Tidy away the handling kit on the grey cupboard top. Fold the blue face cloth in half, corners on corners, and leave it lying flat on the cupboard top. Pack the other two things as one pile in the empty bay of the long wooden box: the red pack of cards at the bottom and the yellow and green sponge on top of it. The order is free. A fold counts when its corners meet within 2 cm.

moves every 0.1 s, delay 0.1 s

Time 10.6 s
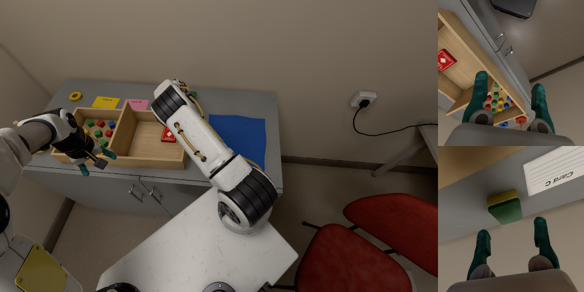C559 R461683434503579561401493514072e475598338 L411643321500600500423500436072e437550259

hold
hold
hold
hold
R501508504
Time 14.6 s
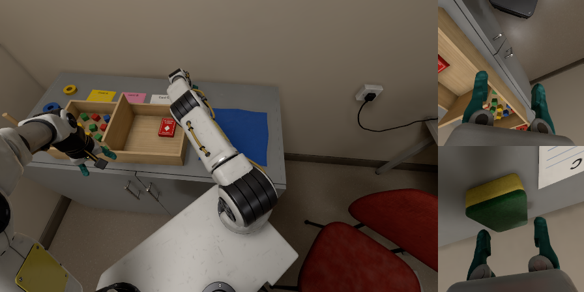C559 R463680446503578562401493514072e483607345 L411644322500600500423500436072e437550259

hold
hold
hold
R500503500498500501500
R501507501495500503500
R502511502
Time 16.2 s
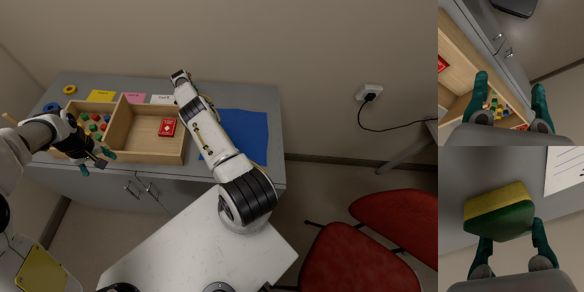C559 R464685447501581558401491514047e487615347 L411644322500600500423500436072e437550259

R500500498500500500496
hold
hold
hold
R501488498
R501476498
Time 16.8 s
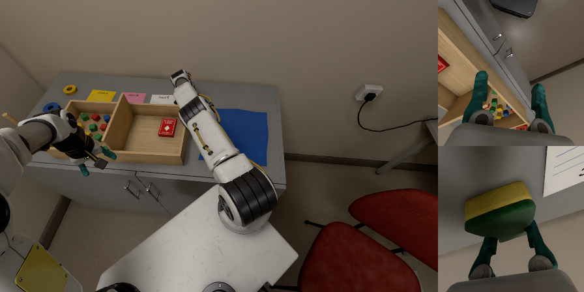C559 R463685447501581558401491514044e487615347 L411644322500600500423500436072e436550259

R500459498
R500450496
R498445490
R495447481
R489460466500499500500
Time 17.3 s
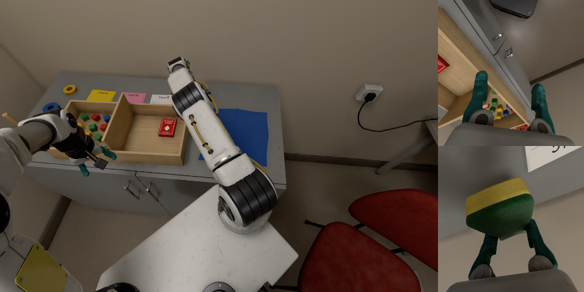C559 R463667446501581558401491514044e484598345 L411644321500600500423500436072e437550259

R485475453500498500500
R482489445499498500500
R481495443499498499500
R481498443
R481499443500498499500
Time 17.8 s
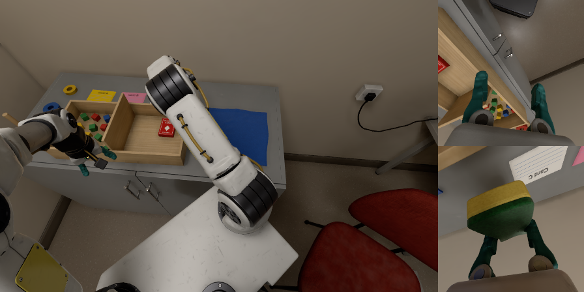C559 R457656426498581558401490511044e478576330 L411644322500600500423500436072e437550260

R481500443
R482501444499498500500
R484507451
R488514461
R493521476500500499500
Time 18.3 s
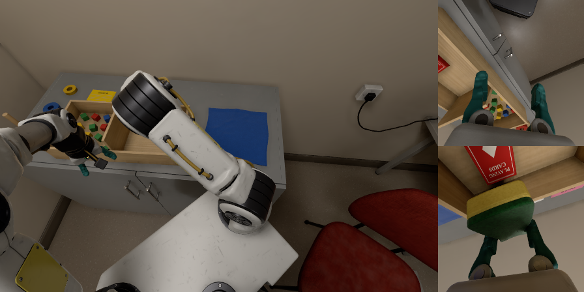C559 R448657400496581558401490507044e471567311 L411644322500600500423500436072e437550260

R496521488
R499515496
hold
R501500499
hold
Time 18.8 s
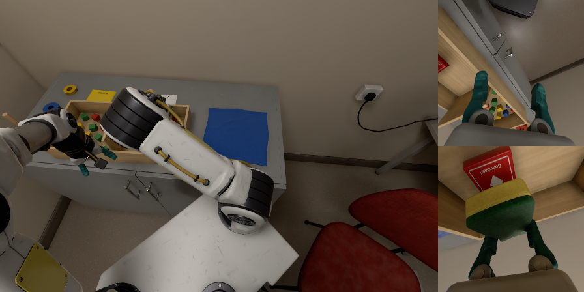C559 R446665394497581558401491507044e466571308 L411644322500600500423500436072e437550260

hold
hold
hold
R501499500
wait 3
R500508499
R500518499
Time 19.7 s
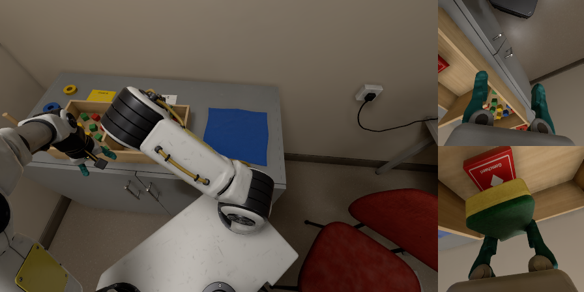C559 R446665394497581558401491507044e467571308 L411644322500600500423500436072e437550260

R500524499
R500524498
R501520498
R501515498
R501508499
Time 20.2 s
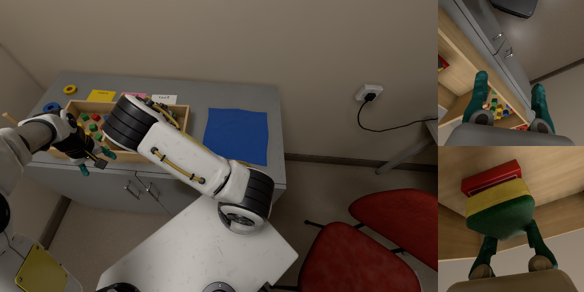C559 R446676394497582558401492508044e463578311 L411644322500600500423500436072e437550260

R500503499
hold
hold
R501499499500500500528
hold
hold
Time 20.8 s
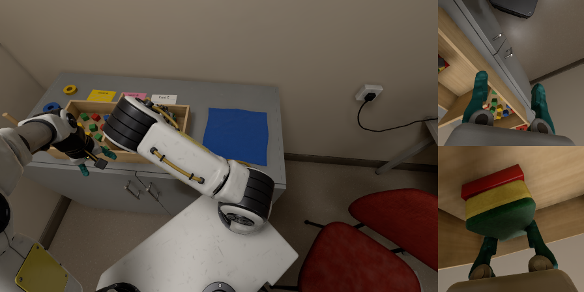C559 R446677394497582558401491508052e462578311 L411644322500600500423500436072e437550260

hold
hold
hold
R500494498
R500484495
R502470493499500500497
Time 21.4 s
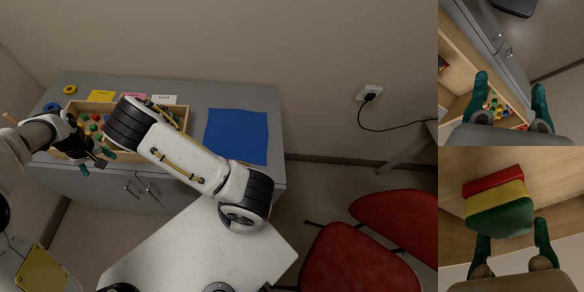C559 R446675393497581558401491508072e463577310 L411644322500600500423500436072e437550260

R506460492496500500500
R518462490494500500494
R536476484493500499500
R550491479492500499497 L506501502500502500500
R556498475492500499500 L516505505501504501500
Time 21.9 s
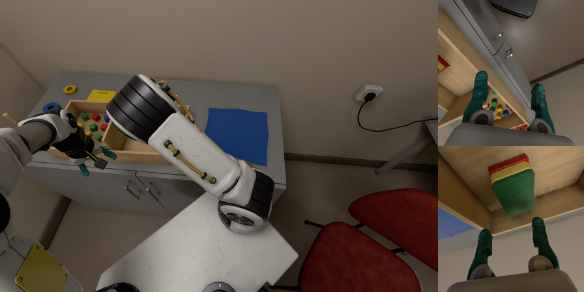C559 R454662388497585552401492508063e472564308 L411644322500600500423500436072e437550260

R557500475492500499497 L529510511502508501494
R558501474492500499500 L541515515503511501500
R558502475492500499497 L549518519503514501490
R557504475492500499500 L553519520503514502500
R558505475492500499497 L555519521503515502489
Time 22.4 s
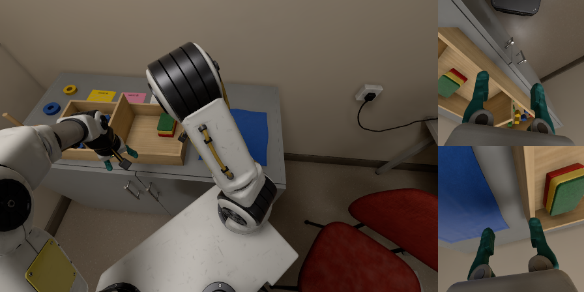C559 R481663377498591541401494508057e490552310 L427650328499600503414501450062e439552263

R557507474492501499500 L554519520503515502500
R556508474493501499497 L554518520504515501496
R557510474492500499500 L555516521504515501500
R556510475492500499497 L555513521504515501496
R556510474491500499500 L557510522504515501500
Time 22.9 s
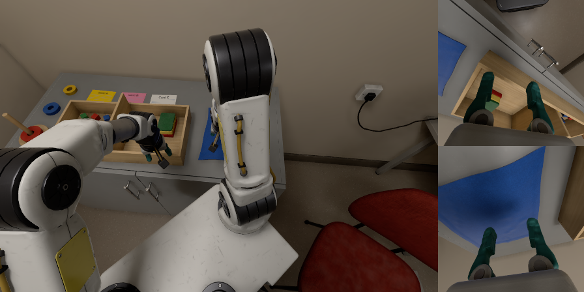C559 R507667365499596530400496509048e509548313 L453659339497600508404500472051e447557273

R555509474491500499497 L556509521504515500496
R555509474490500500500 L555510521504515500500
R555510475491501500497 L552515520504516500496
R554510476494501499500 L549522519504515500500
R547508479497501498500 L539526515504514500500
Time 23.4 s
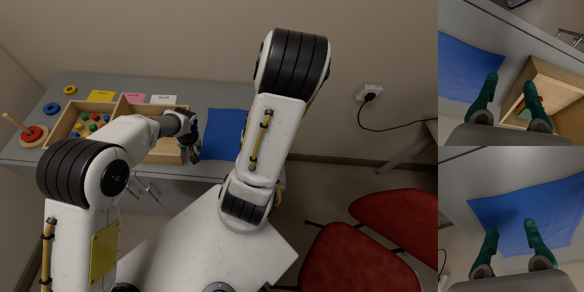C559 R533672354499599516400498509042e527548314 L479665349499599514400500497042e456566281

R536506483497500498500 L528525510503510499500
R523503488 L515517505503507499500
R512501493 L506508502
hold
hold
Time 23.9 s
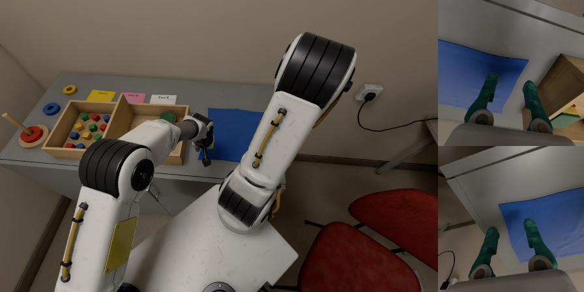C559 R546674348501599512400499509042e535550313 L489674353502599517400500510042e462576287

hold
L500499499
hold
R498505498499501500500 L499505498
R495516495497501500500 L497516497500501500500
R494526493495501500500 L495527496
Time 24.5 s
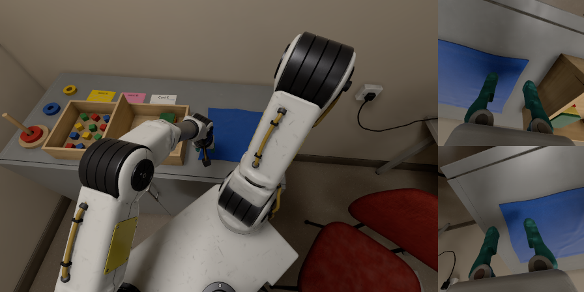C559 R546675348501599512400500510042e535550314 L489675353502598518400500510042e462576287

R495531494496501500500 L495533496
R497529496 L497530497
R498522497 L499523498
R499513498500500500487 L500513498500500500487
R498505498 L501505498
